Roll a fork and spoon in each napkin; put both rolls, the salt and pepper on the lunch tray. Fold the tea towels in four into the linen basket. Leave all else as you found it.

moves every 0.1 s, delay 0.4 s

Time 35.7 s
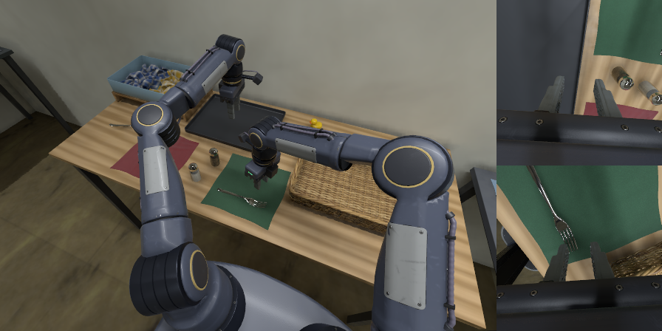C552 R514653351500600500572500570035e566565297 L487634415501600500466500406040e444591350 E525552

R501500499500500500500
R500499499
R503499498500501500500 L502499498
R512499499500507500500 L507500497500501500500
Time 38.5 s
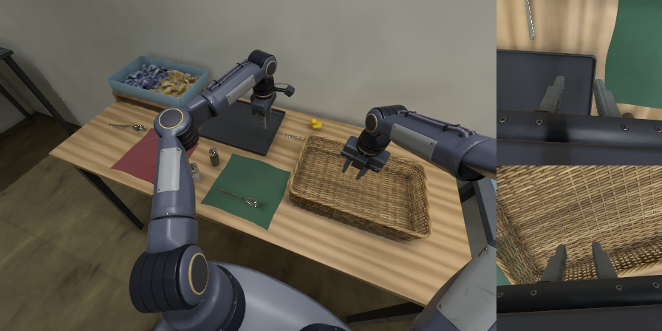C552 R585644354503600507576502436035e590554278 L518641409513599502458507409040e455597354 E525552

R518501504502518502503 L514503492500500499493e507505501
R518501504502518501500 L515502492500500499500e508504500
R518501504502517501500 L515502492500501498495
R519501504502517501495 L515502493
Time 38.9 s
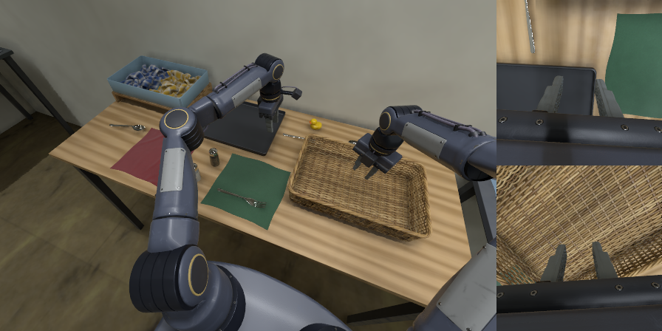C552 R593645356503600508557505418035e591555278 L525643406515599502457508410043e458599355 E525552

R519501504502518501494 L514501493
R519502504502518502500 L515501492500500499500
R518501504502517502500 L515502492500501498500
R518501504501518501500 L514502493500501498503
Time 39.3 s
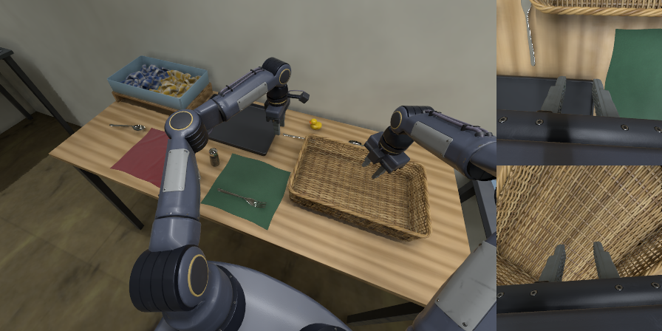C552 R601646358503599510533508406038e592557279 L531644403517599501457509410036e461600355 E525552

R518501504501518501500 L514502493500500498497
R518502504502517501500 L515502493
R519502504502517501500 L515502492500501499493e511506500
R518501504502517501500 L514502493500501499500
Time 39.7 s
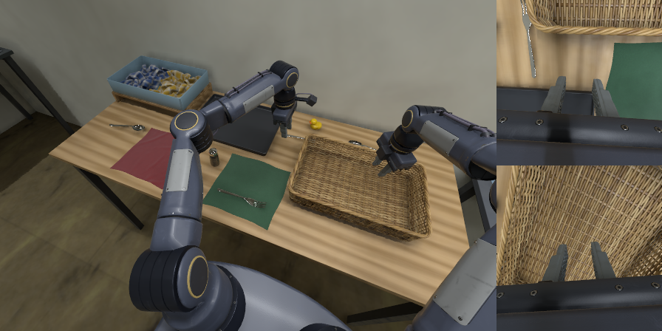C552 R608647360503599511510511401032e593559281 L536645401518598501457509410036e463600355 E525552

R518501503502518502503 L514502493500500498500
R519501503502518501500 L514502493
R519501503502518501500 L514503493500501499500
R518501504502517501500 L515503493500501498500
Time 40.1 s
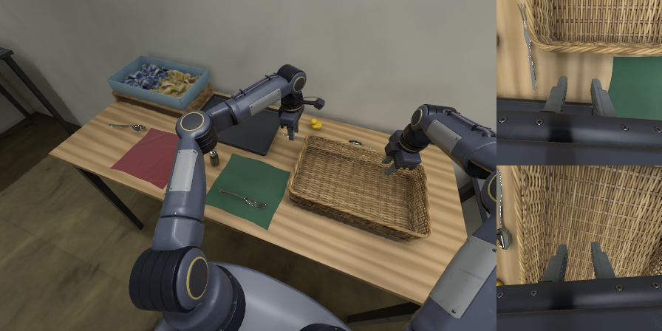C552 R616647362505599512484513402032e594562283 L543646398520598501456510411032e467601355 E525552

R517501504502516501496 L514502493500500498503
R510500503501510501500 L508501495
hold
R499499499500500500506
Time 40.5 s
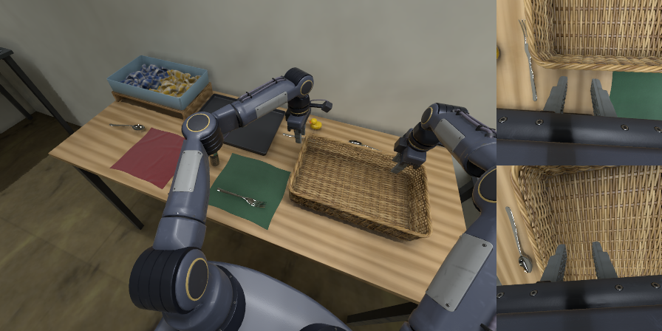C552 R625648364506599513455515412035e595566286 L550648396522598501456511411032e471602355 E525552

R499499499500500500515 L499499499500500500503
L500499499500500500495
hold
hold
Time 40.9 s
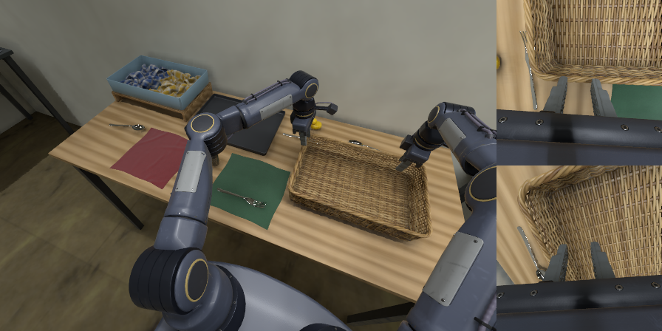C552 R629648365507599514445515418030e596568287 L553648394523597501456511411034e472602355 E525552

R499499498501500499495 L499499498
hold
R499499499500500500500
hold
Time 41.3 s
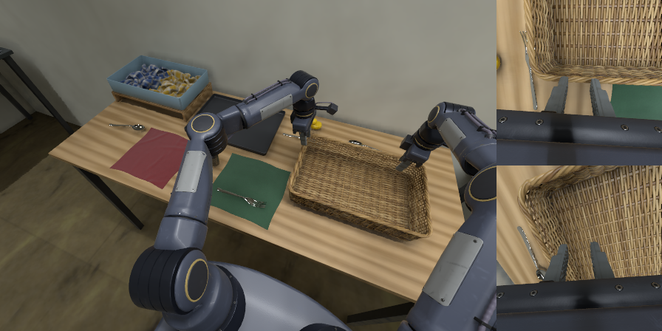C552 R629648365507599514445515418035e596568287 L553648394523597501456511411030e473602355 E525552

hold
hold
hold
L499499499
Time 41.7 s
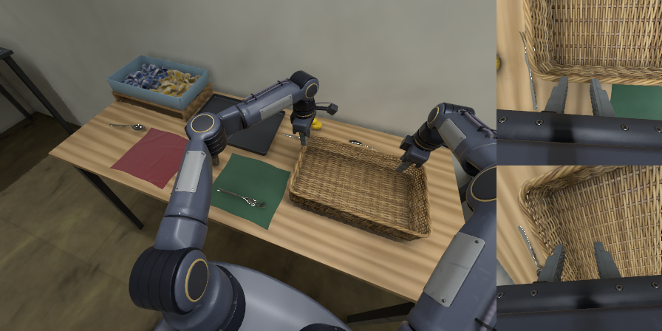C552 R629648365507599514445516418030e596568287 L553648394523597501456511411030e472602355 E525552

R499499499 L498499500
hold
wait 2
B501500501
B508500506
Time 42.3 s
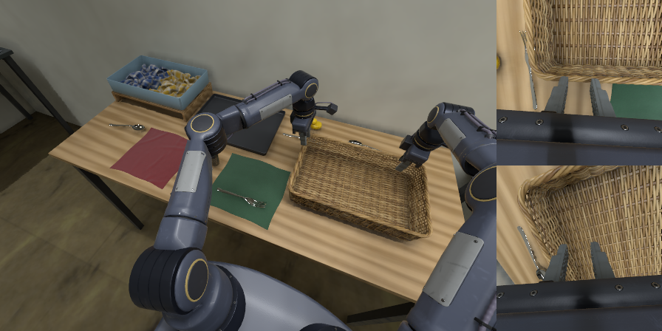C552 R629648365507599514445515418030e596568287 L553648394523597501456511411030e472602355 E525552

R499499499 B522500514
L500501501 B536501523
B544501529
B545501530
B540501527
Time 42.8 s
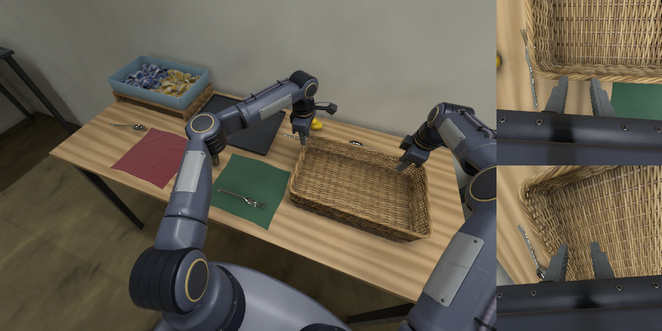C552 R629648366507599514445516418030e597568291 L553648395523597501456512411030e473602357 E525552

B529501519
B514500510
hold
L499498497501500500500
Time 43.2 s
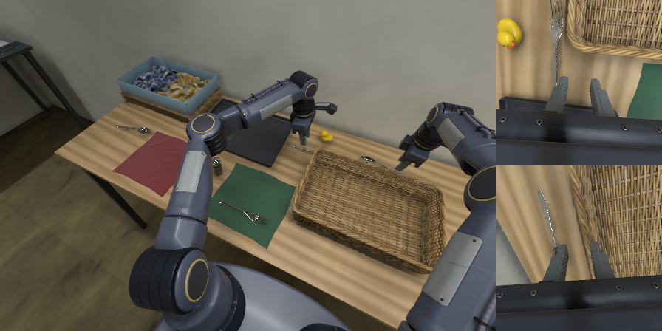C552 R629649365507599514445515418030e596568289 L553649394523597500456511411030e471602356 E525552

hold
hold
hold
hold
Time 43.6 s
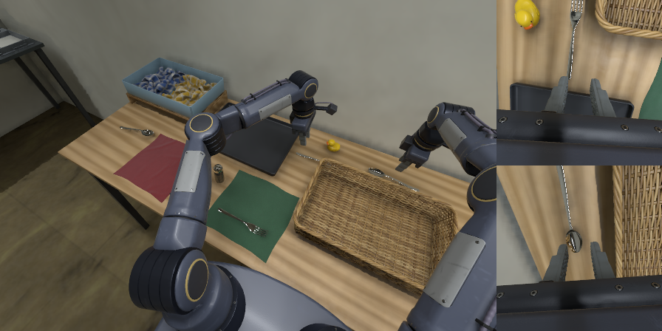C552 R629648365507599514445515418030e595567286 L552648394523597501456511411030e471602354 E525552

hold
R504507503499499500503 L506507502499500500500
R508516507498498500500 L513516505498500500503
R511521509498498501500 L518521506498501501500
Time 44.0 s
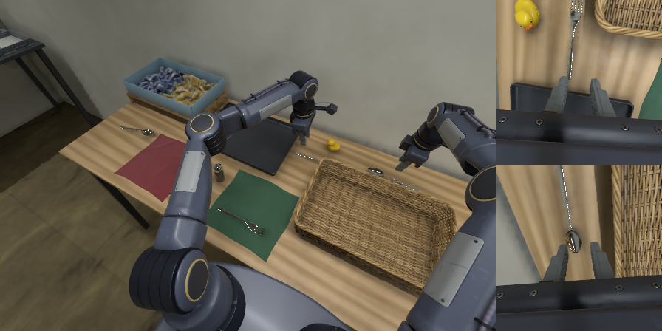C552 R629648365507599514445515418030e596568287 L553648394523597501456512411030e472602355 E525552

R511519508498498500500 L516519506
R511519508498497500495 L516519506499500500500
R510520508498498500500 L514520506498500500495
R506523505499499500500 L512523502
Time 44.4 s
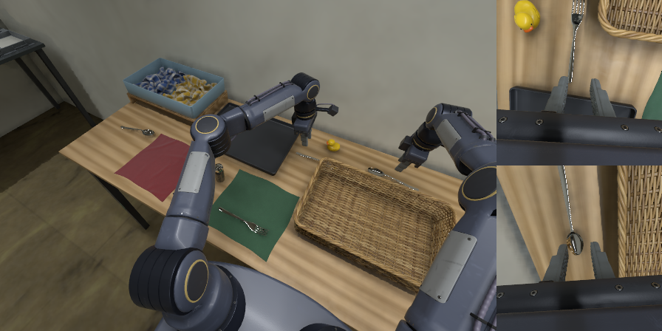C552 R631653367506599512446513417033e597575291 L556653396523597499456510411030e479605354 E525552

R503525501 L507525498
R501526499 L504526497501500500505
R500524499 L503525498
R499515499 L502515498
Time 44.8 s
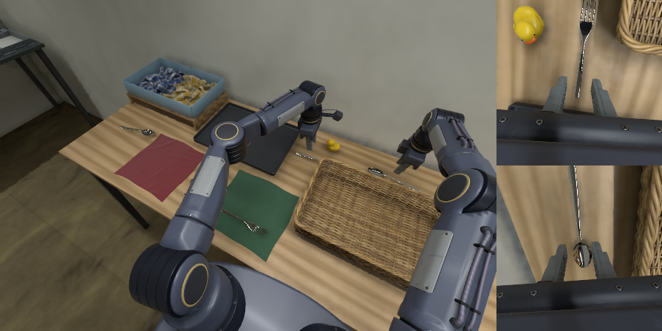C552 R636662371505599509449510415028e598589297 L563662399522597496455507411033e490610351 E525552

R500504498500500500500
hold
L499499499
hold
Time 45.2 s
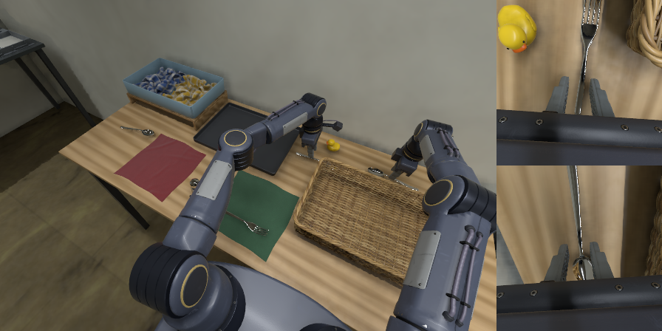C552 R636673372505599509449511415028e599594298 L566673398522597496455507411028e491614351 E525552

hold
hold
R499503499 L498503498e501507499
R499508499 L498507497
